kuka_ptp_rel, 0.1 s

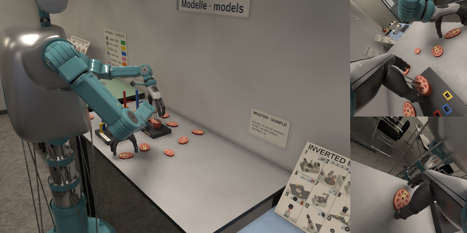R joints 34 29 -63 90 76 -95 -110, 268 -140 31, -1 0 -100, -94 33 1, 84, tips 15 -3 125, 21 96 126, 4 96 126. L joints 50 9 -48 63 68 -69 -55, 509 14 126, 3 -2 -100, -9 100 -2, 86, tips 15 3 125, 21 -97 126, 4 -97 125. Torso joints 434. Base. Camera -146 -1298 750, 46 79 -41, 86 -51 0

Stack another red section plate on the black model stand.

R: GRIP(84.7)
L: PTP_REL {A1 0.61, A2 0.54, A3 0.28, A4 1.88, A5 0.06, A6 -1.34, A7 1.57}
